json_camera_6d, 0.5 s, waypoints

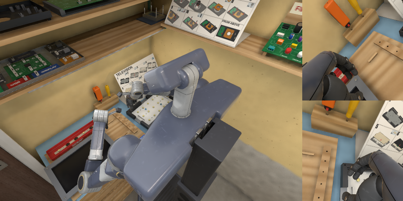R -142 50 1136, -3 85 53, -38 -50 77, 34, tips 15 22 124, 23 71 126, 6 71 126, -10 40 66, -22 39 59. L -290 152 1043, 2 71 71, 50 60 -62, 34, tips 15 -22 125, 23 -71 126, 6 -71 125, -10 -40 66, -22 -40 59. Base. Camera 1828, -1 -69 -72
{"right": {"position": [-0.142, 0.050, 1.136], "rotation": [-0.922, 0.178, -0.343, -0.385, -0.503, 0.774], "gripper": 0.034, "thumb": [0.015, 0.022, 0.124], "index": [0.023, 0.071, 0.126], "middle": [0.006, 0.071, 0.126], "ring": [-0.010, 0.040, 0.066], "little": [-0.022, 0.039, 0.059]}, "left": {"position": [-0.290, 0.152, 1.043], "rotation": [0.868, -0.364, 0.339, 0.497, 0.605, -0.622], "gripper": 0.034, "thumb": [0.015, -0.022, 0.125], "index": [0.023, -0.071, 0.126], "middle": [0.006, -0.071, 0.125], "ring": [-0.010, -0.040, 0.066], "little": [-0.022, -0.040, 0.059]}, "base": [0.000, 0.000, 0.000]}

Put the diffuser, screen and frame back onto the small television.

{"right": {"position": [-0.233, 0.151, 1.066], "rotation": [-0.901, -0.372, 0.222, 0.306, -0.183, 0.934], "gripper": 0.034, "thumb": [0.015, 0.022, 0.124], "index": [0.023, 0.071, 0.126], "middle": [0.006, 0.071, 0.126], "ring": [-0.010, 0.040, 0.065], "little": [-0.021, 0.039, 0.059]}, "left": {"position": [-0.395, 0.233, 0.961], "rotation": [0.389, -0.742, 0.546, 0.897, 0.168, -0.409], "gripper": 0.034, "thumb": [0.015, -0.022, 0.125], "index": [0.024, -0.071, 0.126], "middle": [0.007, -0.071, 0.125], "ring": [-0.010, -0.040, 0.066], "little": [-0.022, -0.040, 0.059]}, "base": [0.000, 0.000, 0.000]}
